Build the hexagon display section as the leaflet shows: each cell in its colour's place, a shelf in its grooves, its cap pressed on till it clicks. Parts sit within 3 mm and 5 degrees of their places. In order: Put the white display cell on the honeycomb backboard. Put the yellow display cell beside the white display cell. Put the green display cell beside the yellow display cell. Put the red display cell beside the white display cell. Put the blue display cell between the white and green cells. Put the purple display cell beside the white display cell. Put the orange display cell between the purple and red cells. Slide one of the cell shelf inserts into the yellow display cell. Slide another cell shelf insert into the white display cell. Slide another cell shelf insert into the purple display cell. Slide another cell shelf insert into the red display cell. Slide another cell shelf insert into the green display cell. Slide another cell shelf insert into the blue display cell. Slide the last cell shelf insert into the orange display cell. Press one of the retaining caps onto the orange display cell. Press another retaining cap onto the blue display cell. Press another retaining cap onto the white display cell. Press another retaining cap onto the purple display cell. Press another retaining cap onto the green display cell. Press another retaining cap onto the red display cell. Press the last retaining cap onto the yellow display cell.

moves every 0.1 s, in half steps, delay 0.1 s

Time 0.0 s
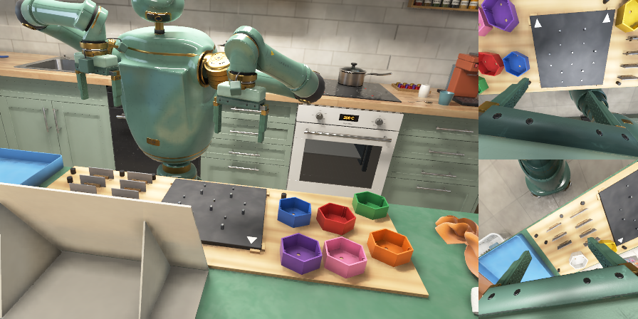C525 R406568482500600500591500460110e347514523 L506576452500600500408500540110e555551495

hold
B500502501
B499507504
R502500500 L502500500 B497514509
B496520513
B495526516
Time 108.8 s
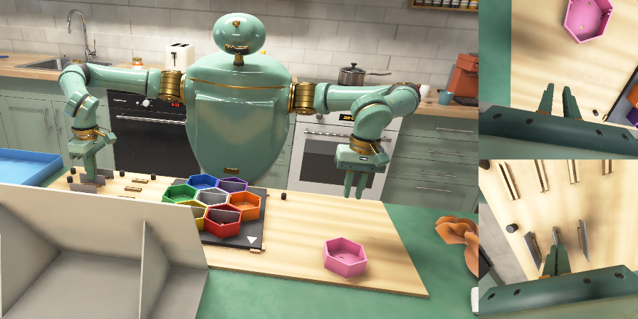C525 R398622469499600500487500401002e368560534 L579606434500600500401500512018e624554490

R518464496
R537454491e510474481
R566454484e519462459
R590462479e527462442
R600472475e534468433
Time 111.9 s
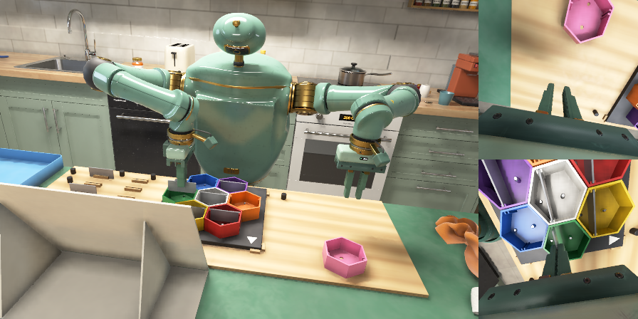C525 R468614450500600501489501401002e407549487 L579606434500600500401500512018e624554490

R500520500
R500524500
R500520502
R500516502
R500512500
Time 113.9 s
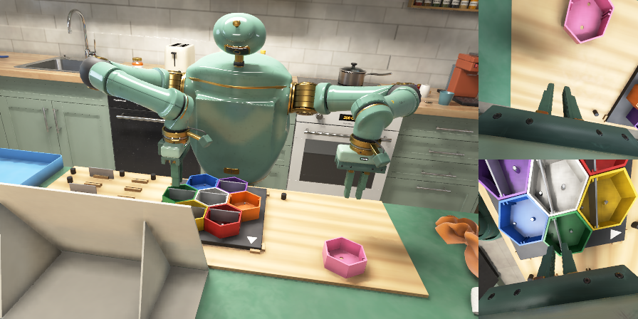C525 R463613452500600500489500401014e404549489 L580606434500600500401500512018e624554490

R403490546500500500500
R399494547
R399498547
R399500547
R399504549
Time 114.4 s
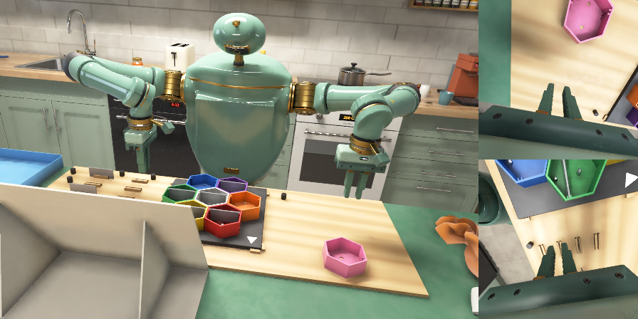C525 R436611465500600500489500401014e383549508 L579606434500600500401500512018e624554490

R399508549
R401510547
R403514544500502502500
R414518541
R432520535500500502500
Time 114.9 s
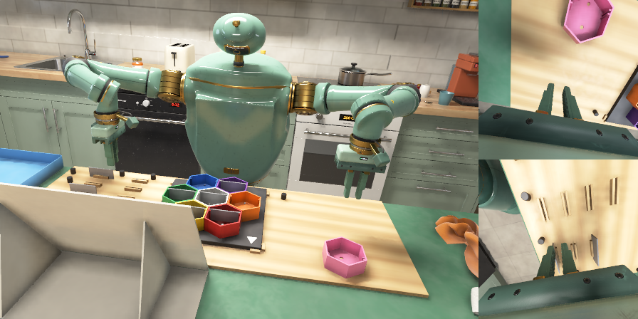C525 R410614477501600500488500401014e369557534 L579606434500600500401500512018e624554490

R451520524
R467524514
R481520508
hold
R498500502500500500500
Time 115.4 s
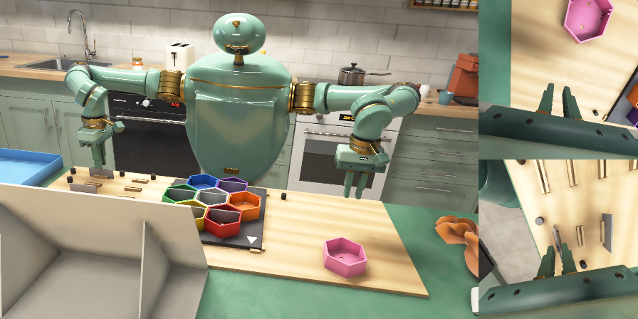C525 R400620482500600500488500401014e366564546 L579606434500600500401500512018e624554490

hold
R500500500
R500506500
R502516500
R502520500
R500520500
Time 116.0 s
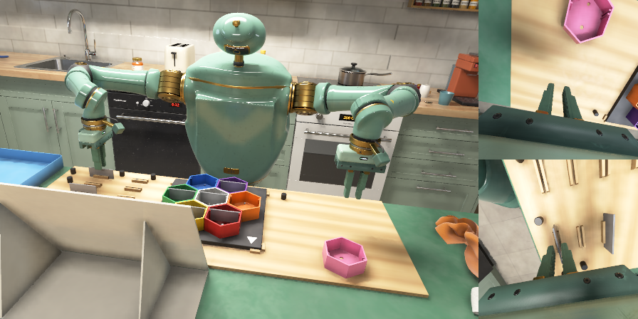C525 R400621482500600500488500401014e366564546 L579606434500600500401500512018e624554490

R500514502
hold
hold
R500498500
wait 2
R500498502500500500486
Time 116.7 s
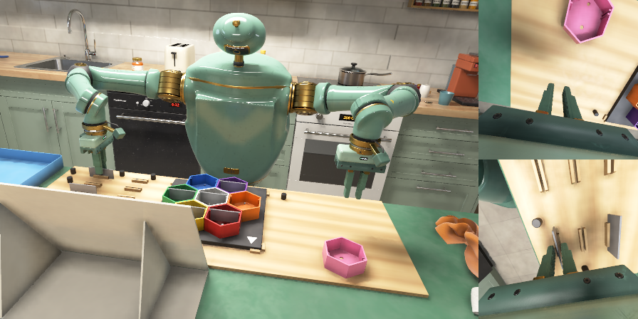C525 R400624482500600500488500401014e366565546 L579606434500600500401500512018e624554490

hold
R500500500
hold
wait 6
R500494500
R500488500
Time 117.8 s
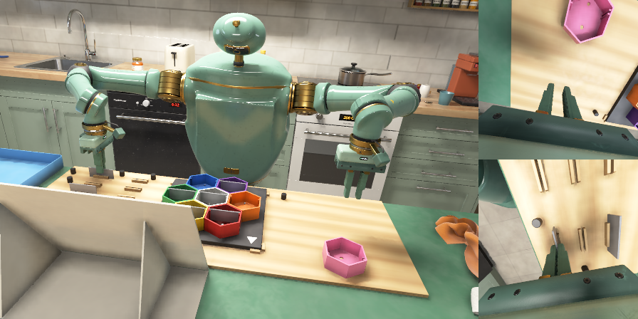C525 R400624482500600500488500401002e366565546 L579606434500600500401500512018e624554490

R500480502
R504474501
R520464498
R539456493e507468473 Le500502500
R567458490e512458454
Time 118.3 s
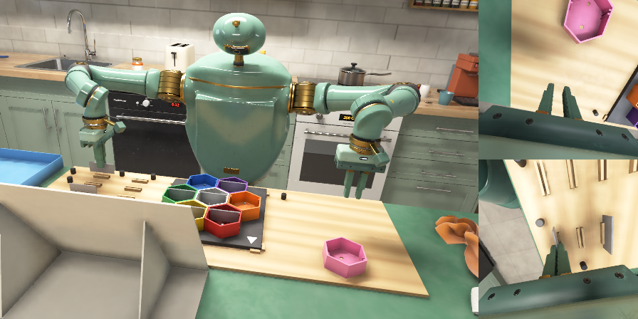C525 R402618482500600500488500401002e366563545 L579606434500600500401500512018e624554490

R589464487e520456433
R599474484e527456424
R603480483
R607484485
R607488483
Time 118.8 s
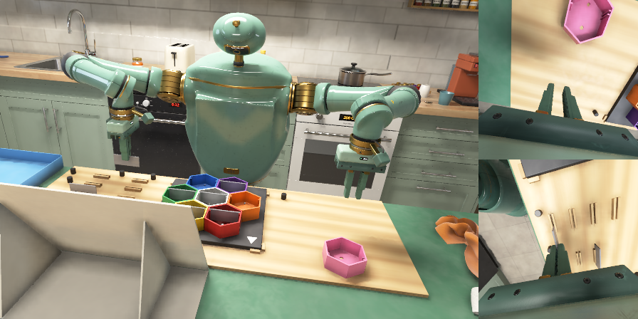C525 R425609478499600500488500401002e372551526 L579606434500600500401500512018e624554490

R607490483
R607494483
R607496483
R607498483e577484426
R605502483 Le500498500
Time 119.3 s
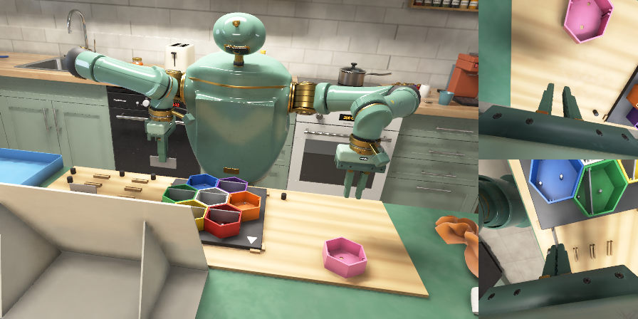C525 R454607472499600500488500401002e389545503 L579606434500600500401500512018e624554490

R599506484
R583508488
R565510490
R547512492
R532514494
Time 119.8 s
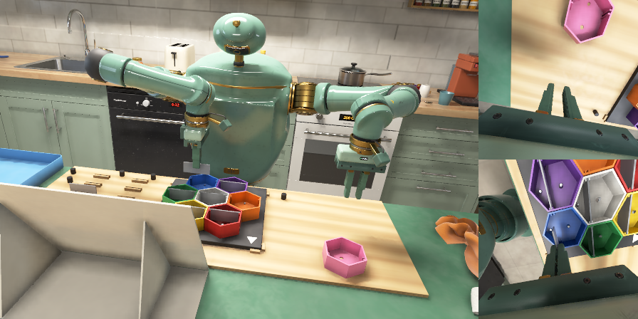C525 R478609468499600500488500401002e409543488 L580606434500600500401500512018e624554490

R516510498
hold
hold
hold
hold
R498502500
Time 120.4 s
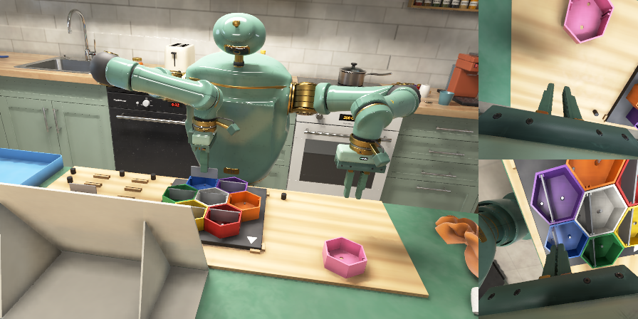C525 R482611467500600499488499401002e413545485 L579606434500600500401500512018e624554490

R496506500
R498508500
R500508502
R500508502
R500508502
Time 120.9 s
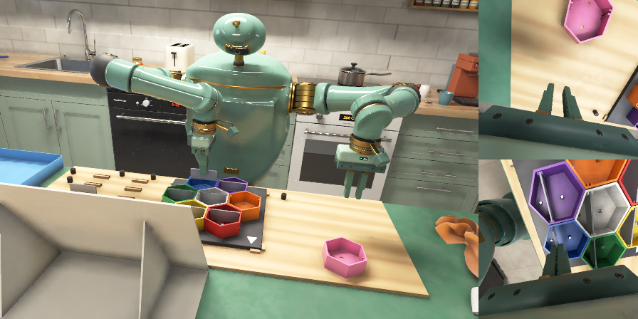C525 R482613467500600500488500401002e413546485 L580606434500600500401500512018e624554490

R500506500
hold
hold
hold
R500508502
R500520502
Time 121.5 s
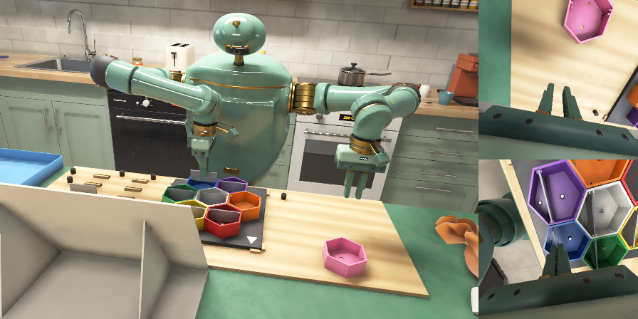C525 R482614467500600500488500401002e413547485 L579606434500600500401500512018e624554490

R500524500
R500522500
R500516502
R500512500
R498506500
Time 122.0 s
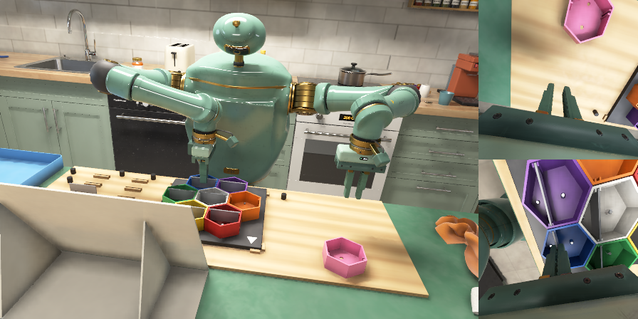C525 R482620467500600500488500401002e413550484 L579606434500600500401500512018e624554490

hold
hold
R500502502500500500515
R500502502500500500512
hold
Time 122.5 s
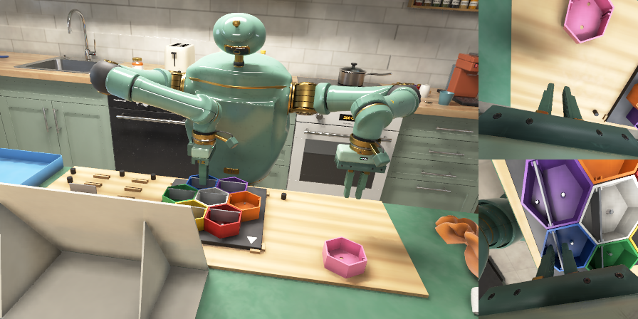C525 R482621467500600500488500401017e413550484 L579606434500600500401500512018e624554490

hold
hold
R500492500
R500484500
R500476500
R496472500
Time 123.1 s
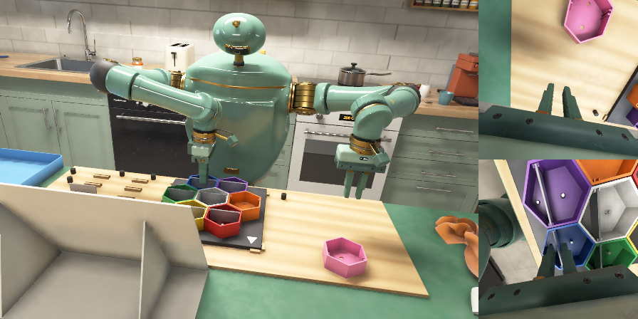C525 R482619467500600500488500401014e413550484 L579606434500600500401500512018e624554490

R473472497
R447474495
R418478490
R402486488
R396492487
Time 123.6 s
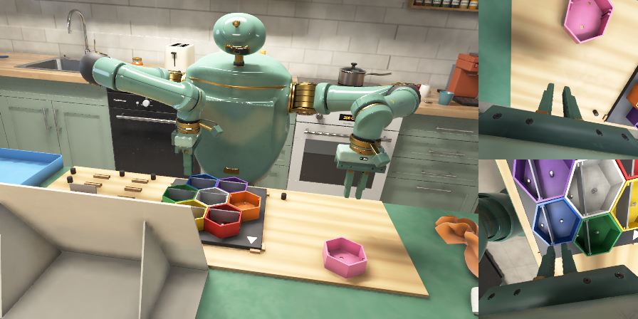C525 R468612465500600499488499401014e404546490 L579606434500600500401500512018e624554490

R394496487
R391496485
R391498485
R393502485
R393504485
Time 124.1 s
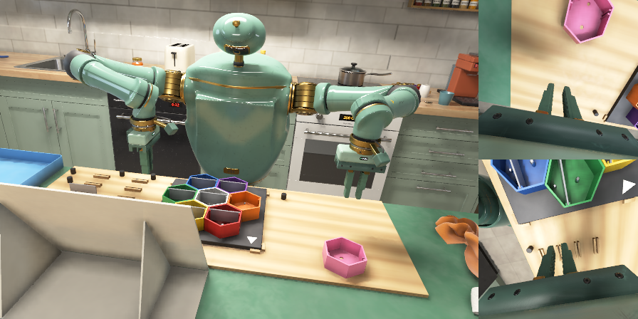C525 R439611462501600500488500401014e385547506 L579606434500600500401500512018e624554490

R393506485
R394508487
R396512487
R400516486
R418518488
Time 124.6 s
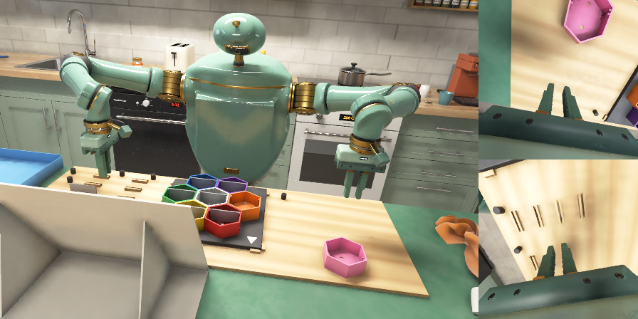C525 R410614458501600500488500401014e375552520 L579606434500600500401500512018e624554490

R436518492
R457520493
R473522497
R486514500
hold
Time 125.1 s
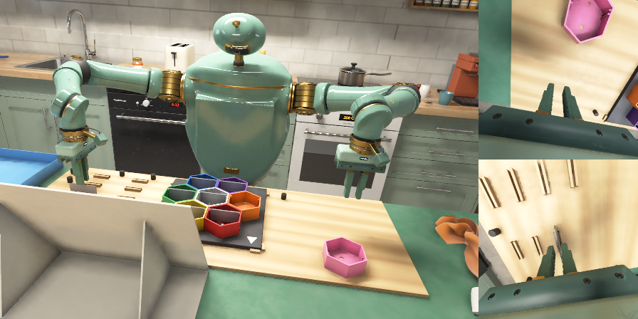C525 R397620457500600500488500401014e372556524 L579606434500600500401500512018e624554490

hold
hold
hold
R502510500
R502520500
R500520500
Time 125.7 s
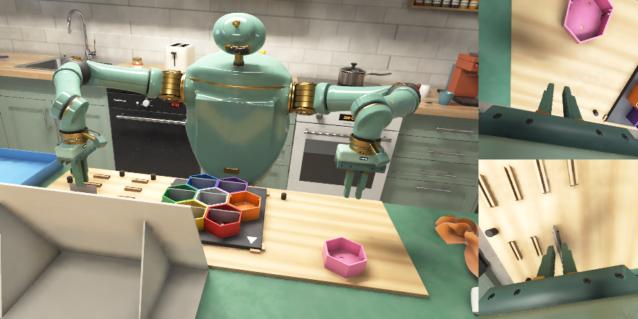C525 R397621456500600500488500401014e372556524 L579606434500600500401500512018e624554490

R500516500
R500510502
hold
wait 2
R500498500500502500486
hold
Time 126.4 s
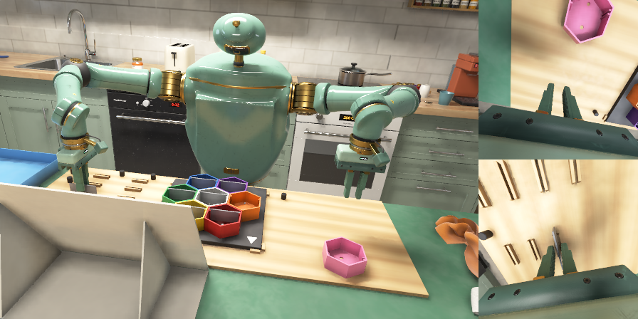C525 R397624456500600500488500401014e372558523 L579606434500600500401500512018e624554490

hold
hold
hold
hold
R500484502e500486502
R504468501
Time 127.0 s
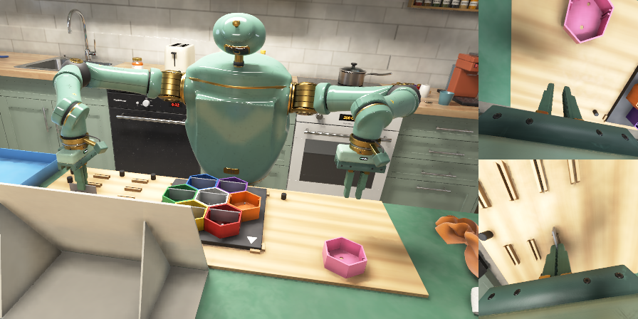C525 R397624456500600500487500401002e372558523 L579606434500600500401500512018e624554490

R520458500
R542456497
R570460493
R590468493500500500500
R600476494
